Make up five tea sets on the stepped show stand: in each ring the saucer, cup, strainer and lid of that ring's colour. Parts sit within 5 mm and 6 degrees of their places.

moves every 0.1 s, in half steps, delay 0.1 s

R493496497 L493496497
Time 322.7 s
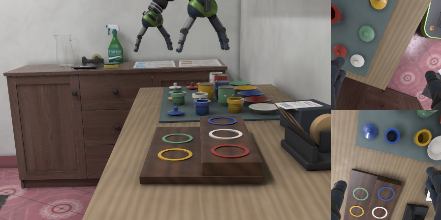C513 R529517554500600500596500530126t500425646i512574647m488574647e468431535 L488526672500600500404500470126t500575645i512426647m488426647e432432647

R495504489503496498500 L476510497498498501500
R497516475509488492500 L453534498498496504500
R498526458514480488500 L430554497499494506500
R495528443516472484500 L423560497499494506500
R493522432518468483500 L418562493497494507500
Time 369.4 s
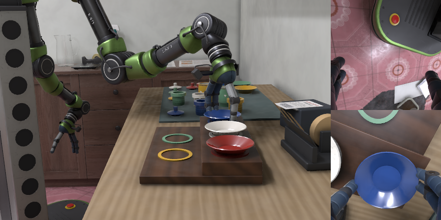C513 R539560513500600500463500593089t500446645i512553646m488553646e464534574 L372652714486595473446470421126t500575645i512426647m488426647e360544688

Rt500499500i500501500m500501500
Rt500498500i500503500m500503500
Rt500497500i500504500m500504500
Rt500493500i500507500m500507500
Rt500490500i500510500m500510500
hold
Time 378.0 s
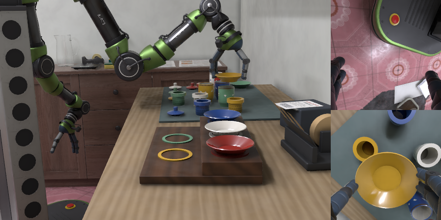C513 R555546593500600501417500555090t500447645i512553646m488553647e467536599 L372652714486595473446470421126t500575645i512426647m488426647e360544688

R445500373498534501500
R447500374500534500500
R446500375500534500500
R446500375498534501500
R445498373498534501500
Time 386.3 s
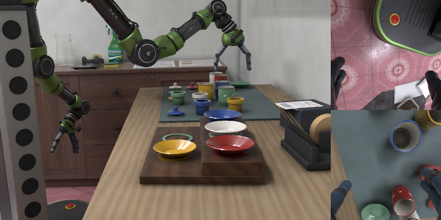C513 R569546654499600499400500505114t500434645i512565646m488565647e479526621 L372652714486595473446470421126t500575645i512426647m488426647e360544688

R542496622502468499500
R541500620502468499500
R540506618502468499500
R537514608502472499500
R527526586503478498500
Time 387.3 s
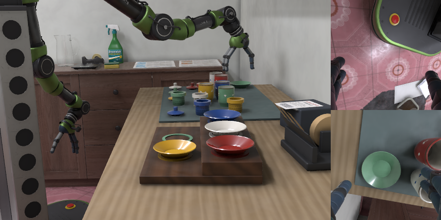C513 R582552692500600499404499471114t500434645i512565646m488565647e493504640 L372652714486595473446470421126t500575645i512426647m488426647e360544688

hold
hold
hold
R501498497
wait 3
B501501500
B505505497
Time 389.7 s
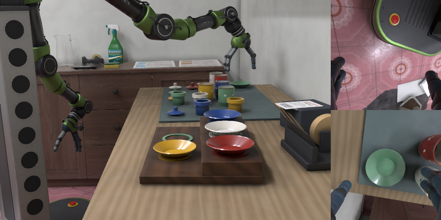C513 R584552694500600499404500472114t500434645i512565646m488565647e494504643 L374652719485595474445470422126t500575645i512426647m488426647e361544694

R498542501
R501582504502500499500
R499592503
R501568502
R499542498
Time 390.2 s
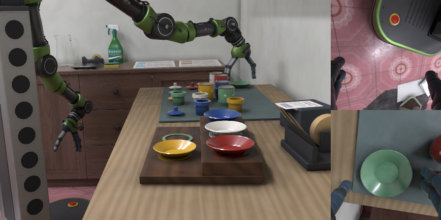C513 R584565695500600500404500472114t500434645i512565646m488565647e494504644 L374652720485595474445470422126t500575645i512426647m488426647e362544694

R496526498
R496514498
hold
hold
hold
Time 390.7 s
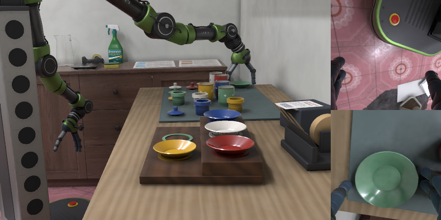C513 R584570695500600500404500472114t500434645i512565646m488565647e495503644 L374652719485595474445470422126t500575645i512426647m488426647e361544694

Rt500509500i500491500m500492500
Rt500513500i500488500m500488500
Rt500512500i500488500m500488500
Rt500502500i500498500m500498500
Rt500507501i500495501m500496501
Rt500513501i500490501m500491501
Rt500517501i500487501m500488501
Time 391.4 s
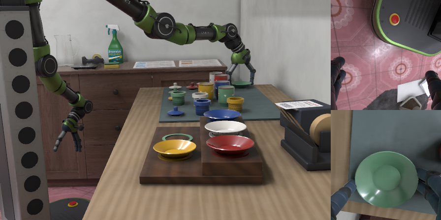C513 R584570695500600500404500472092t500445646i512554647m488554647e495503644 L374652720485595474445470422126t500575645i512426647m488426647e362544694

Rt500515500
R499486498t500516500i500485500m500487500
R499464498
R498434497
R494410492500502500500
R488400472500510500500
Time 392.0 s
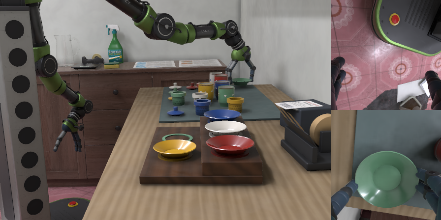C513 R585565695500600500404500472089t500447646i512553647m488553647e494504644 L374652720485595474445470422126t500575645i512426647m488426647e361544694

R474408440499520503500
R462430409499530503500
R454452391499538503500
R450470381498542501500
R450482377498544501500
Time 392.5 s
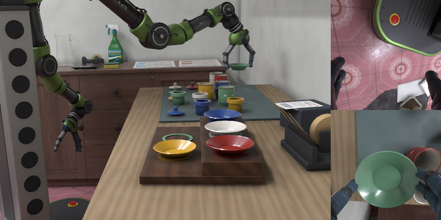C513 R579547681500600501401500488089t500447646i512553647m488553647e489514637 L374652720485595474445470422126t500575645i512426647m488426647e361544694

R449492375498544501500
R447498374498544501500
R449500375498544501500
R449500375498544501500
R450500374498544501500
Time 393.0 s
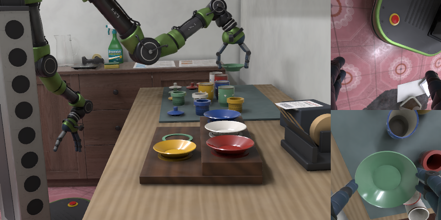C513 R568545654501600501402500521089t500447646i512553647m488553647e480526625 L374652719485595474445470422126t500575645i512426647m488426647e362544694

R449502375498544501500
R449502375498544501500
R447502374499544503500
R449500375499544503500
R449500375498544501500
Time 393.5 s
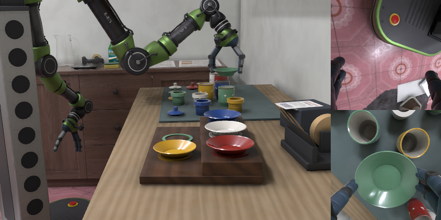C513 R557545626500600501415500552089t500447646i512553647m488553647e471534614 L374652719485595474445470422126t500575645i512426647m488426647e362544694

R449502375498542501500
R449502375498542501500
R449500375498544501500
R449500375498544501500
R449500375498544501500
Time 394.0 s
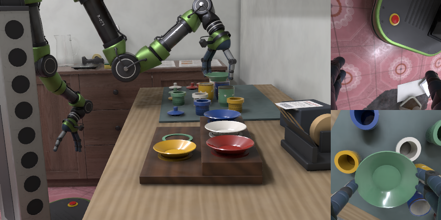C513 R547546599500600501437500577089t500447646i512553647m488553647e464538605 L374652719485595474445470422126t500575645i512426647m488426647e362544694

R449500375498544501500
R449500375498544501500
R450500377498542501500
R448500378498542501500
R448500378498542501500
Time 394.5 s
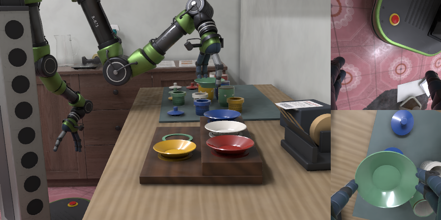C513 R536546571500600501466499594089t500447646i512553647m488553647e460539598 L374652719485595474445470422126t500575645i512426647m488426647e362544694

R448498378498544501500
R450498377498544501500
R449498375498544501500
R447500376497542499500
R448500378497542499500
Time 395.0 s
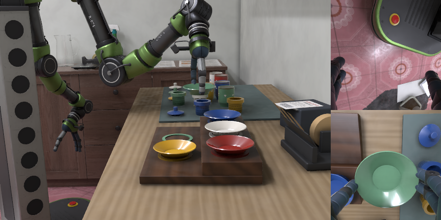C513 R525546543500600501499499600089t500447646i512553647m488552647e459538589 L374652719485595474445470422126t500575645i512426647m488426647e362544694

R448500378498542501500
R448504378498544501500
R448508378498544501500
R450518384497540499500
R454530393499536498500
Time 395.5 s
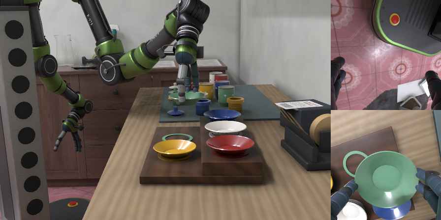C513 R515547518499600501529500596089t500447646i512553646m488552647e461535577 L374652719485595474445470422126t500575645i512426647m488426647e362544694

R464546418499528498500
R478556454
R490550482498508501500
R496530498
hold
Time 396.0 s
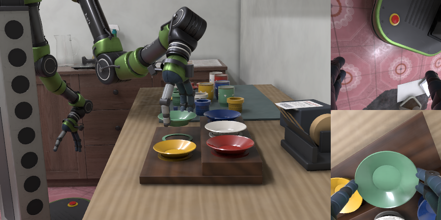C513 R508558500500600501549500587089t500447646i512553646m488552647e460534571 L374652719485595474445470422126t500575645i512426647m488426647e362544694

hold
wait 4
R497498502
hold
R497496502
hold
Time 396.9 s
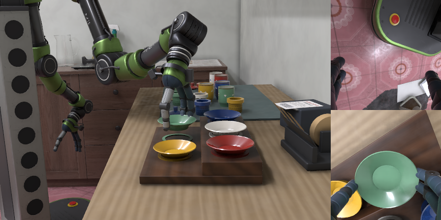C513 R507560500499600500550500587089t500447646i512553646m488552647e459534572 L374652719485595474445470422126t500575645i512426647m488426647e362544694

hold
R498498501
R498502501
R497518499499500498500
R496536498
R496540498501500497500
R497532499
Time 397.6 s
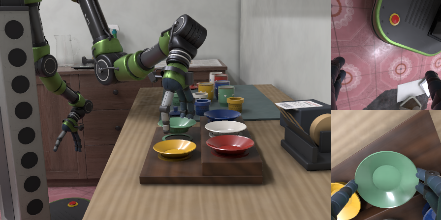C513 R507562500500600500550500587089t500447646i512553646m488552647e458535573 L374652719485595474445470422126t500575645i512426647m488426647e362544694

R497520499
R498510501
R498504501
hold
hold
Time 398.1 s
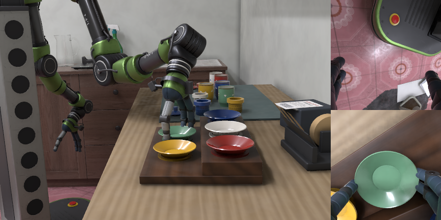C513 R507567500501600500550500587089t500447646i512553646m488552647e457535573 L374652719485595474445470422126t500575645i512426647m488426647e362544694

Rt500508500i500493500m500494500
Rt500501500i500500501m500500501
Rt500499500i500502500m500502500
R497500499t500498500i500503500m500503500
Rt500496500i500503500m500503500
Rt500492500i500507500m500507500
Rt500490500i500509500m500509500
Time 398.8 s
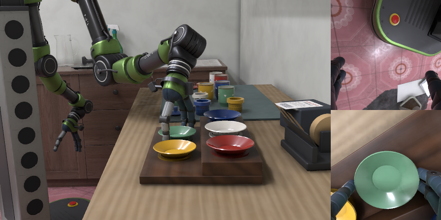C513 R507568500500600500550500587097t500443645i512557647m488556647e457535573 L374652719485595474445470422126t500575645i512426647m488426647e362544694

hold
hold
hold
R498486504500498500500
R501466509500496500500
R508448529500492500500
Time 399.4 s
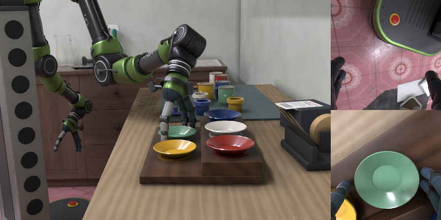C513 R507567500500600500550500587114t500434645i512565647m488564647e457535573 L374652719485595474445470422126t500575645i512426647m488426647e362544694

R517438554500484500500
R526440581500476500500
R533450601500468500500
R537464615500464500500
R539476621500462500500
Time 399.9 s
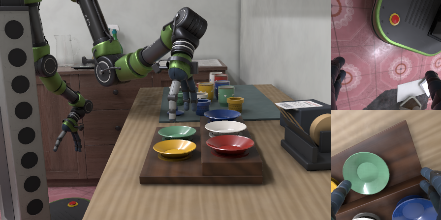C513 R512556512501600500537500593114t500434645i512565647m488564647e458537578 L374652719485595474445470422126t500575645i512426647m488426647e362544694

R542482622500462500500
R543488623501462502500
R541492624503462501500
R541492624503462501500
R541492624502462499500
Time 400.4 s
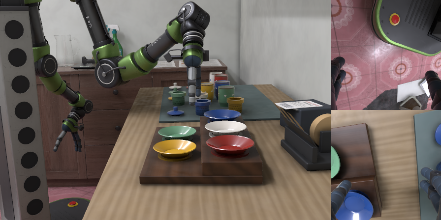C513 R521552537500600499512501599114t500434645i512565647m488564647e456540589 L374652719485595474445470422126t500575645i512426647m488426647e362544694

R543492623502460499500
R542492622502460499500
R542492622502462499500
R540492623502462499500
R541492624502462499500
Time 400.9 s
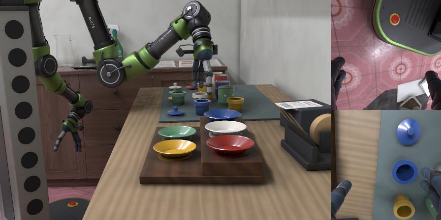C513 R531550568500600499478501598114t500434645i512565647m488564647e455540598 L374652719485595474445470422126t500575645i512426647m488426647e362544694

R541492624502462499500
R543492623502462499500
R543492623502462499500
R542492622501462502500
R540492623501462502500
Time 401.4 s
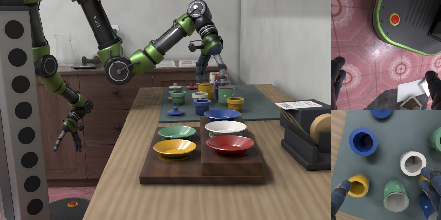C513 R541549596500600499451501587114t500434645i512565647m488564647e460539605 L374652719485595474445470422126t500575645i512426647m488426647e362544694

R541492624502460499500
R542492622502462499500
R540492615502464499500
R535492604502468499500
R528494587502472499500
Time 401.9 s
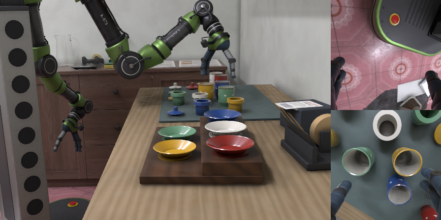C513 R551548623500600499428501569114t500434645i512565647m488564647e467536614 L374652719485595474445470422126t500575645i512426647m488426647e362544694

R519496560502480499500
R510496532
hold
hold
hold
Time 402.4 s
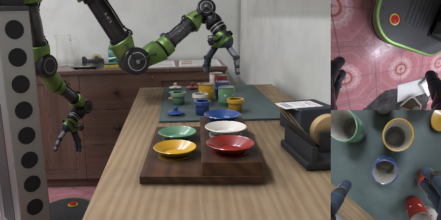C513 R555547636500600499419500558114t500434645i512565647m488564647e470533619 L374652720485595474445470422126t500575645i512426647m488426647e362544694

hold
hold
R498498497
R499500496
hold
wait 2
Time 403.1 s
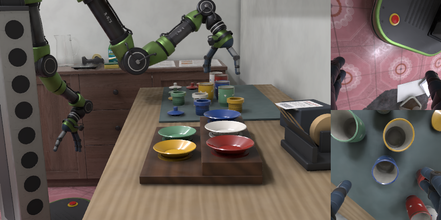C513 R555547636500600500419500558114t500434645i512565647m488564647e470533618 L374652719485595474445470422126t500575645i512426647m488426647e362544694

R499508498t500505500i500496500m500497500
R499518498t500512500i500488500m500489500
R499526498t500512500i500488500
R499530498t500512500i500488500m500489500
R500538500t500510500i500490500m500489500
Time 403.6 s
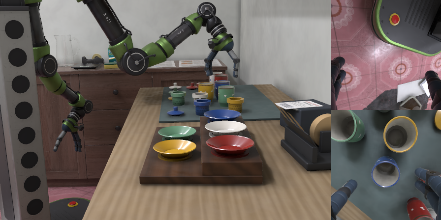C513 R555550635500600500419500558092t500445645i512554647m488554647e469534618 L374652720485595474445470422126t500575645i512426647m488426647e362544694

R500546500t500504500i500497500m500497500
R499542498t500502500i500498500m500499500
R499530498t500502500i500498500m500499500
R499516498t500509500i500493500m500493500
R497506499t500501500i500499500m500500499
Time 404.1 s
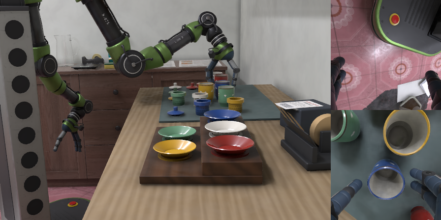C513 R556559635500600500419500558078t500453645i512547647m488548647e467535617 L374652719485595474445470422126t500575645i512426647m488426647e362544694

Rt500507500i500494500m500495500
Rt500497500i500501500m500500499
Rm500499500
Rt500504500i500496500m500496500
Rt500512500i500488500m500488500
Rm500488500
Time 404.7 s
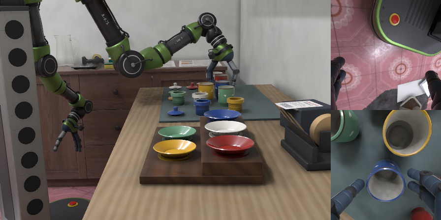C513 R555560635500600500419500558067t500458646i512541647m488542647e466536617 L374652719485595474445470422126t500575645i512426647m488426647e362544694

Rt500501500i500499500m500499500
Rt500504499i500498499m500498500
Rt500510498i500493499m500494499
Rt500517496i500487498m500487498
Ri500487498
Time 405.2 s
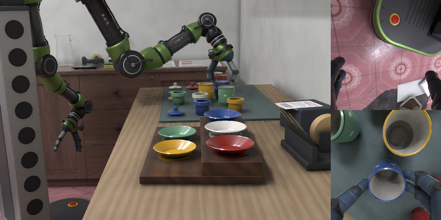C513 R555560635500600500419500558052t500466645i512535646m488535646e466536617 L374652720485595474445470422126t500575645i512426647m488426647e362544694

R499494498t500515497i500486498m500487498
R499476498
R499452498
R499424498m500488498
R498404497501500502500
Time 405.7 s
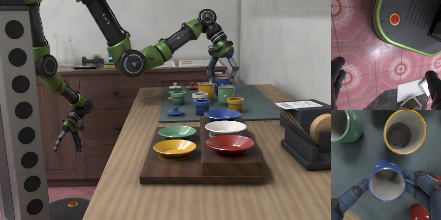C513 R555556635500600500419500558050t500467645i512534647m488534646e467535617 L374652719485595474445470422126t500575645i512426647m488426647e362544694

R495392479501504502500
R492392457501508502500
R488412426500514500500
R486434401500518500500
R480462383500520500500
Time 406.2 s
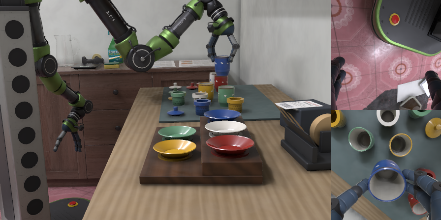C513 R554533626500600500422500563050t500467645i512534647m488534646e475531617 L374652720485595474445470422126t500575645i512426647m488426647e362544694

R480480375500522500500
R479496374500522500500
R479502374498522501500
R479506374498522501500
R479508374498524501500
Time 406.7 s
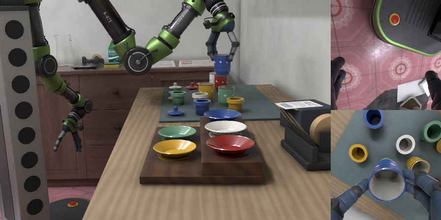C513 R551531599500600501434499575050t500467645i512534647m488534646e475532607 L374652719485595474445470422126t500575645i512426647m488426647e362544694

R479510374500524500500
R479510374500522500500
R479510374500522500500
R479510377497522499500
R479510377497524499500
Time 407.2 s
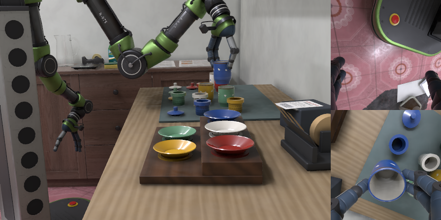C513 R547533573500600501447499585050t500467645i512534647m488534646e473533596 L374652719485595474445470422126t500575645i512426647m488426647e362544694

R479508374497524499500
R479508374500522500500
R479508374500522500500
R477510375500522500500
R477508375497524499500
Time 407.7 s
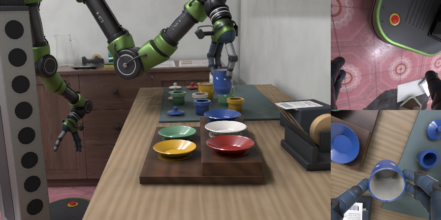C513 R543536542500600502464498593050t500467645i512534647m488534646e473532585 L374652719485595474445470422126t500575645i512426647m488426647e362544694

R478508379497522499500
R481508387497520499500
R482506403499518498500
R486504423499514498500
R490500454
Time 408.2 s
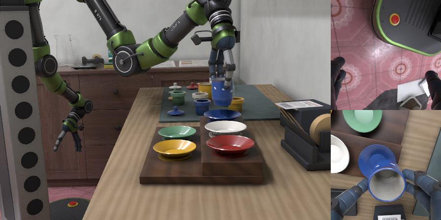C513 R539538517500600501479499598050t500467645i512534647m488534646e474528574 L374652719485595474445470422126t500575645i512426647m488426647e362544694

R494498480498504501500
hold
hold
hold
R497498499
hold
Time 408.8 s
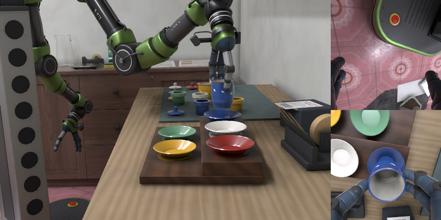C513 R538539513499600501482499598050t500467645i512534647m488534646e474527571 L374652719485595474445470422126t500575645i512426647m488426647e362544694

R497508499499500498500
R496526501
R496538501
R496540501499500498500
R497532499
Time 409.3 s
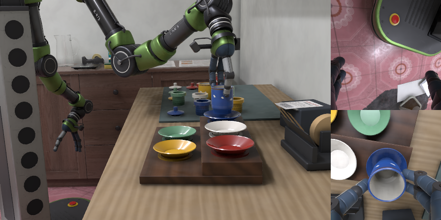C513 R538544513500600500482500598050t500467645i512534647m488534646e473528572 L374652719485595474445470422126t500575645i512426647m488426647e362544694

R497522499
R498512501
hold
hold
hold
Rt500510498i500490498m500492498
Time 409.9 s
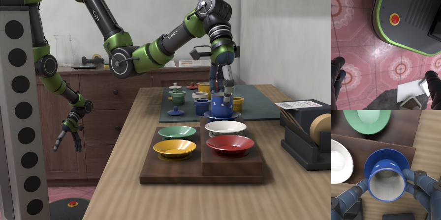C513 R538548513500600500482500598050t500467645i512534647m488534646e471530574 L374652719485595474445470422126t500575645i512426647m488426647e362544694

Rt500503500i500497500m500498500
Rt500499500i500501500m500501500
Rt500498500i500503500m500502500
Rt500497500i500504500m500504500
Rt500496500i500504500m500505500
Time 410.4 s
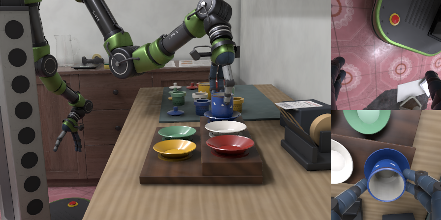C513 R538548513500600500482500598054t500464645i512536647m488535646e471530574 L374652719485595474445470422126t500575645i512426647m488426647e362544694

Rt500490500i500509500m500509500
Ri500507500
hold
hold
R496492501
R496474505
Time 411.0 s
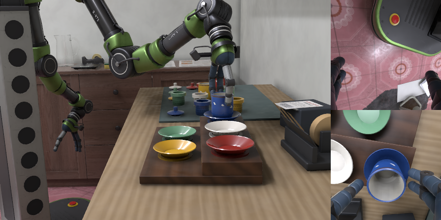C513 R538548513500600500482500598073t500454645i512544647m488544646e471530574 L374652719485595474445470422126t500575645i512426647m488426647e362544694

R499450513502498499500
R502432538502492499500
R505426564500486500500
R508438596500480500500
R510454617501478502500
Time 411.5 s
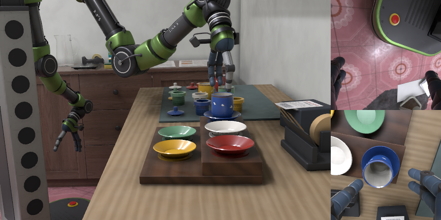C513 R539538518501600500478500598074t500454645i512544647m488544646e473529574 L374652719485595474445470422126t500575645i512426647m488426647e362544694

R510476629501474502500
R511490633501474502500
R512502635501474502500
R512506635502474499500
R512510635502472499500
